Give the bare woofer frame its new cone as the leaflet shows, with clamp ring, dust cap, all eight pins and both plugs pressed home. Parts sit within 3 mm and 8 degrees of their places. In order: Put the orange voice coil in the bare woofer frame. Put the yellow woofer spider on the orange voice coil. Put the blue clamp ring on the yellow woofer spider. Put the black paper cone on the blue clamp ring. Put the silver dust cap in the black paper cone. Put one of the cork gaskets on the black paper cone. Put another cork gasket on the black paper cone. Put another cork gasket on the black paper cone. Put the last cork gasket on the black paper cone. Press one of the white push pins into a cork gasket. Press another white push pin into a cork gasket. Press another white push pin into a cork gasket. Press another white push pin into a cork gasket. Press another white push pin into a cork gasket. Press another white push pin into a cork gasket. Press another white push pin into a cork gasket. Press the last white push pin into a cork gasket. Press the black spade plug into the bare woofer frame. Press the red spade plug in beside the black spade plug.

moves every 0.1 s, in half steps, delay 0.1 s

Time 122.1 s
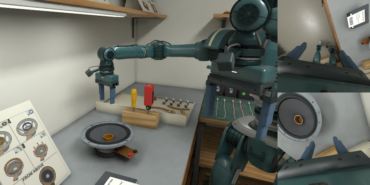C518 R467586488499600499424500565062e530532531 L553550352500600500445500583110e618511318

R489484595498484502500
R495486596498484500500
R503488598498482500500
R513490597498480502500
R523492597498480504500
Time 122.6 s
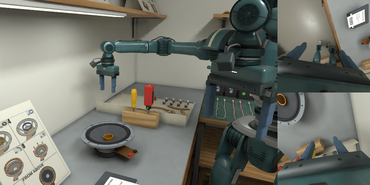C518 R465582515499600496414501552062e538528539 L553550352500600500445500583110e618511318

R537498590498482502500
R549506583498482500500
R556514579498482500500e558476535
R560520575498482502500
R562528569496482502500
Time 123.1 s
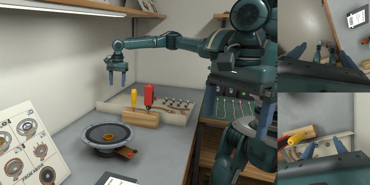C518 R476583539498600493407500536062e552520549 L553550352500600500445500583110e618511318

R561540561498482500500
R552560533498486500500
R540578506498490500500
R530582492500494500500
R524576491
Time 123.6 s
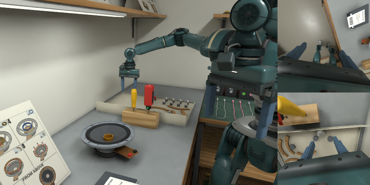C518 R491597551498600490402500522062e563516554 L553550352500600500445500583110e618511318

R520560491
R516544493
R510528495
R506516500
R502506500
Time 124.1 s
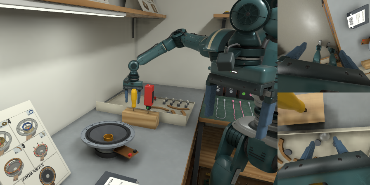C518 R496612549498600491402500521062e561517553 L553550352500600500445500583110e618511318

hold
hold
hold
hold
R500510504
R500520506
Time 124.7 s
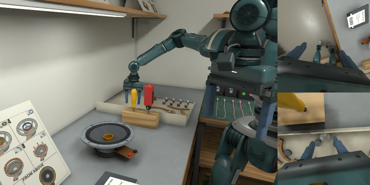C518 R496613549498600491402500521062e561517553 L553550352500600500445500583110e618511318

R498534506
R498546506
R498546502498500500500
R498538502
R500526502
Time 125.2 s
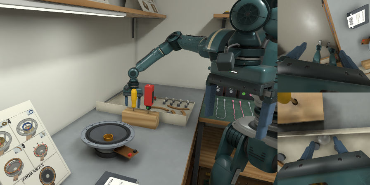C518 R496623550498599490402500521062e556521551 L553550352500600500445500583110e618511318

R500514500
R500506500
hold
hold
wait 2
R500500500500504500495
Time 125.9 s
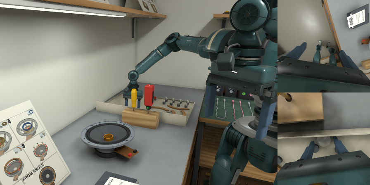C518 R496626551498599490402500521062e554522550 L553550352500600500445500583110e618511318

R500500500498514500500
R502500502496520500500
R502502502496520500500
R500504502496514502500
R500506500
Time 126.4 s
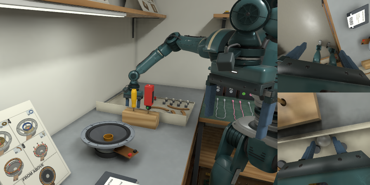C518 R496627551496599488406500534057e554522550 L553550352500600500445500583110e618511318

R500506500500502500500
R500506500
R500506500
R500506500
hold
